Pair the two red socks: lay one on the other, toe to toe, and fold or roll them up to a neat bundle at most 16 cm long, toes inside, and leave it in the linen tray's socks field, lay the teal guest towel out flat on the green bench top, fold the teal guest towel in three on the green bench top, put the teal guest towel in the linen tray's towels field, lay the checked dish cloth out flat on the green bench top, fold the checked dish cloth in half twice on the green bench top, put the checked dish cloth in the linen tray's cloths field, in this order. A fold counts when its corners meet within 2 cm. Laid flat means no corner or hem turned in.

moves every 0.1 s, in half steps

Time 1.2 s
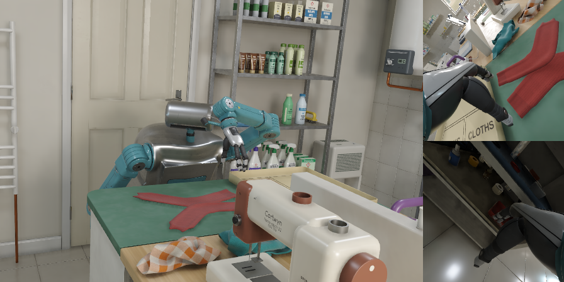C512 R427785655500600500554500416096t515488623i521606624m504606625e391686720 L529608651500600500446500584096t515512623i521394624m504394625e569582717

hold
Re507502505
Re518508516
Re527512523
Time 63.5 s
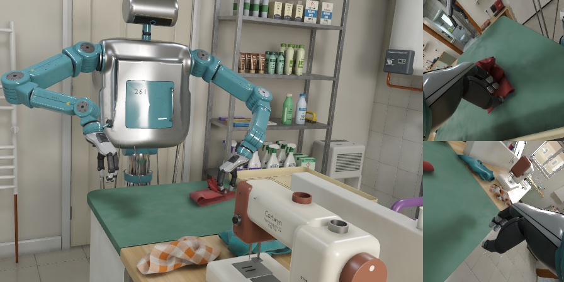C512 R426608590500600500568500426035t515521624i521572626m504572626e340549629 L526634654500600500579500561020t515471625i521436626m504435626e557556730

hold
Lm500501500
L500502500
L500504500
L500506500
L500506500
hold
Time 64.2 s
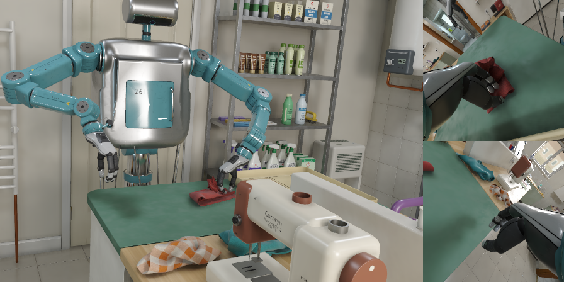C512 R426608590500600500568500426035t515522624i521572626m504572626e340548629 L526635654500600500579500561019t515471625i521436625m504436625e557556730

Lm499500500
L501506503
Lt499500500
Lm500499500
hold
L502506501
Lt500500499
Lt500498499i500501500m500501500
Lt500495500i500505500m500504500
Lt500496500
Li500505500m500504501
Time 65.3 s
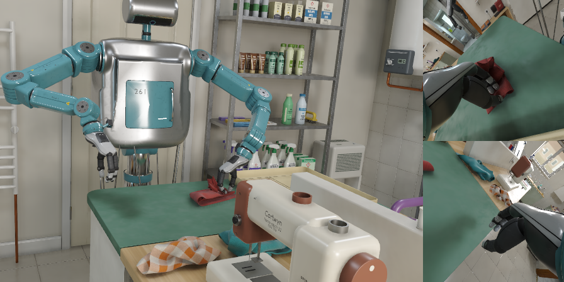C512 R426608590500600500568500426035t515522624i521572626m504572626e340549629 L526635654500600500579500561014t515468624i521439626m504439625e557556730

Lt500496500i500506500m500504500
L501508503i500506500m500505500
Lt500496500i500507500m500505500
L503508504t500495500i500507499m500505500
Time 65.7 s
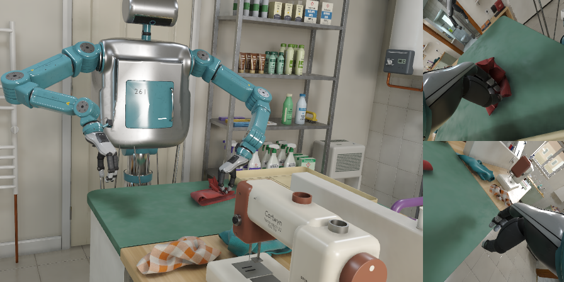C512 R426608590500600500568500426035t515521624i521572626m504572626e340549629 L526634654500600499579500561006t515465624i521444626m504443625e557556730

L503506504t500495500i500507499m500505500
Lt500495500i500507498m500505500
Lt500494500m500505500
Lt500493500m500506500
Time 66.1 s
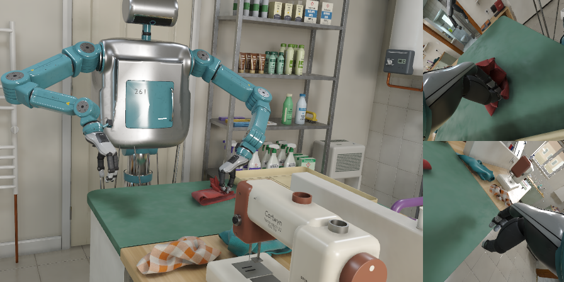C512 R426608590500600500568500426035t515521624i521572626m504572626e340549629 L526634654500600500579500561000t515463625i522450626m504447626e557556730

Lt501493498i499502499m501502499
Lt502481493i498509497m501506497
L502504501t504469486i497517492m501510494
L500492500t504465482i497521489m501513493
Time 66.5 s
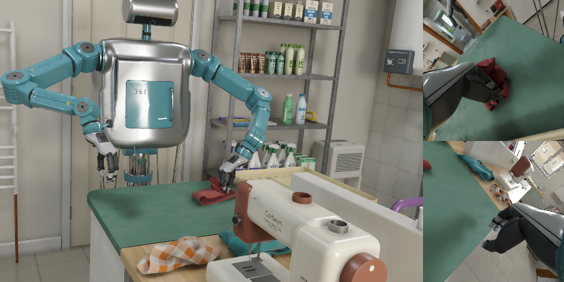C512 R426608590500600500568500426035t515522624i521572626m504572626e340549629 L526634654500600500579500561000t515459625i521453624m504448626e557556730

L500482500
L497474496501500498500t505468483
L494472495503500499500i497517491
L490472493504502497500
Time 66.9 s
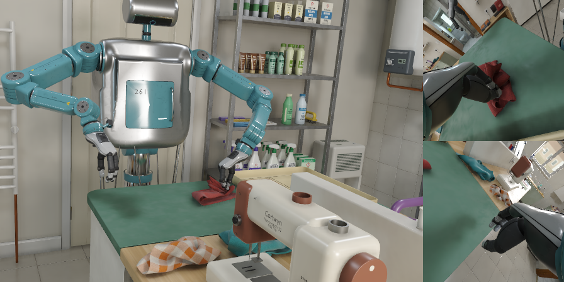C512 R426608590500600500568500426035t515522624i521572626m504572626e340549629 L525630654501600501579499561000t514456624i521456624m503448626e558554730

L491474491505500494500
L487476489506500492500
L484476487506500492500t505470484
L484480487505500494500
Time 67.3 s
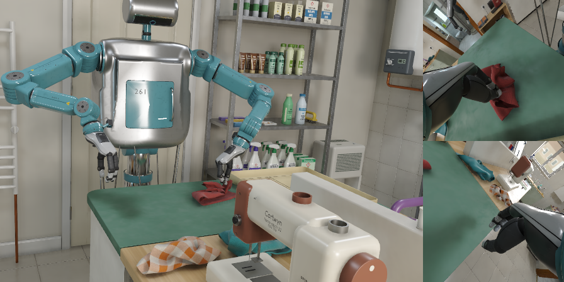C512 R426608590500600500568500426035t515522624i521572626m504572626e340548629 L523624652506600505579492561000t514455624i521456623m503448626e559552727

L484482487505500494500
L485484486506500492500
L481484484507500490500
L479486483507500490500
